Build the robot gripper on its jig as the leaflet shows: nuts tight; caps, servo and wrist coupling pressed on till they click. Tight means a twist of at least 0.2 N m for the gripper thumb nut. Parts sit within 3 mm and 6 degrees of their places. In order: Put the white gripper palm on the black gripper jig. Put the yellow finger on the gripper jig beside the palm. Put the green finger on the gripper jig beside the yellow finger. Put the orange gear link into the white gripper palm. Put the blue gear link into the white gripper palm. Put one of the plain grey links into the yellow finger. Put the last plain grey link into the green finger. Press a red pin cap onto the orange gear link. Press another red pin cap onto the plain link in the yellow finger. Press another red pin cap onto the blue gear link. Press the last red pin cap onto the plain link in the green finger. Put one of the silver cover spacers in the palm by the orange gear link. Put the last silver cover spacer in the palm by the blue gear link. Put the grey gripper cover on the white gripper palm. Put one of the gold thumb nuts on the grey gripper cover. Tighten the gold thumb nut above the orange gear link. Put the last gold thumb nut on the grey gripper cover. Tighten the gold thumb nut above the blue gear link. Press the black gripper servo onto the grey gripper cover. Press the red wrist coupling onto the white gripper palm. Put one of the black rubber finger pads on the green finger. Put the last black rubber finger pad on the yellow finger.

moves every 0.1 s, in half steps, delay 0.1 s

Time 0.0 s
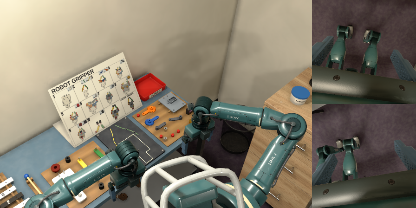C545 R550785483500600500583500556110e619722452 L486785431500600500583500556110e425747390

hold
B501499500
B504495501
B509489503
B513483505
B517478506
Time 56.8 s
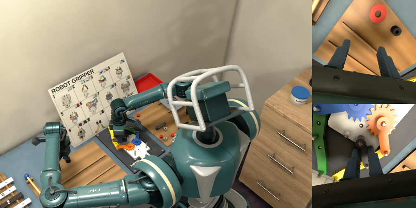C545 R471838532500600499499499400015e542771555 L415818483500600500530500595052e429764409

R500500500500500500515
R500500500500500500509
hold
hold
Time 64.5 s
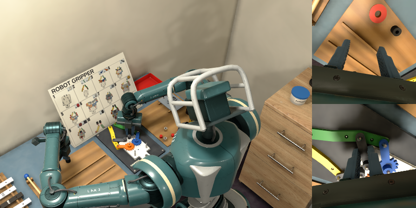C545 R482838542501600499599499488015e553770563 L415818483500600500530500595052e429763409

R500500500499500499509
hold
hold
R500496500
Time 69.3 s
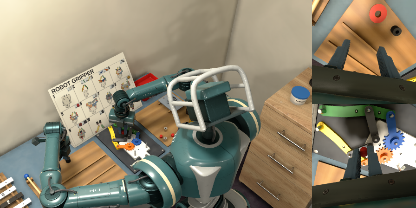C545 R473828532501600500598499482014e543764557 L415818483500600500530500595052e429764409

R483522458
R492516483
hold
hold
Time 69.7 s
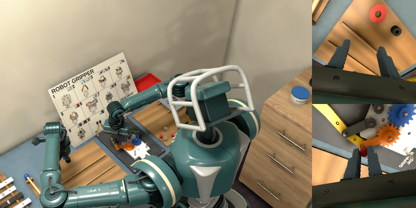C545 R469832522501600500598499482014e537767551 L415818483500600500530500595052e429764409

hold
R499506501
R497512503
R499516501
R500514500
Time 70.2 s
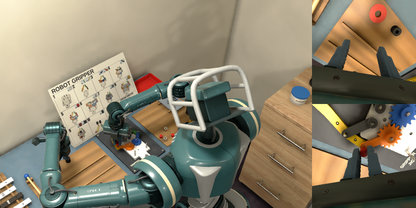C545 R469833522501600500598499482014e537767551 L415818483500600500530500595052e429764409

R500508500
hold
hold
R500508500
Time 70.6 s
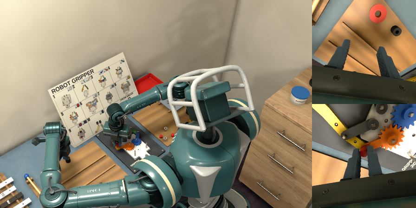C545 R469835522501600500598499482014e537768551 L415818483500600500530500595052e429764409

R500514500
R500516500
R500516500
hold
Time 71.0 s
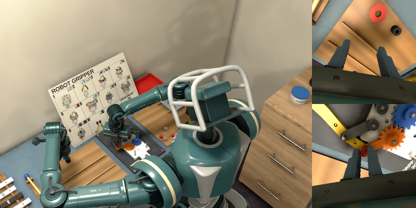C545 R469836522500600500598500482014e537769551 L415818483500600500530500595052e429764409

R501514499
R501506499
R501498499
R501496499
hold
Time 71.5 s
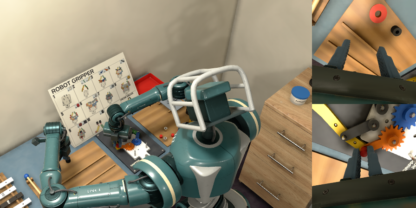C545 R469836522500600500598500482014e537769551 L415819483500600500530500595052e429764409

hold
hold
R500502500
R500504500500500500514
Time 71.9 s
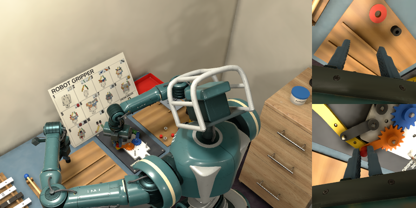C545 R469836522501600500598500482014e537769551 L415818483500600500530500595052e429764409

R500504500500500500509
hold
hold
R500498500
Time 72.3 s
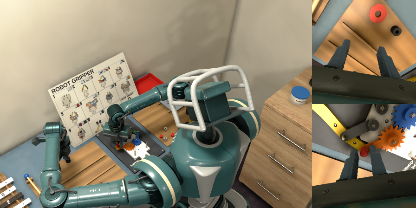C545 R469836522501600500598500482023e537769551 L415818483500600500530500595052e429764409

R500486500
R500476500
R501478501
R501486501
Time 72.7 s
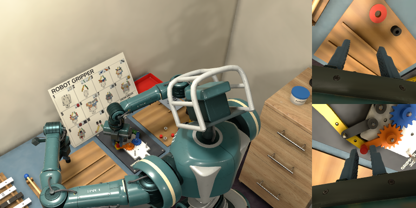C545 R469833522500600500598500482023e537768551 L415818483500600500530500595052e429764409

hold
hold
R500500500499500501484
hold
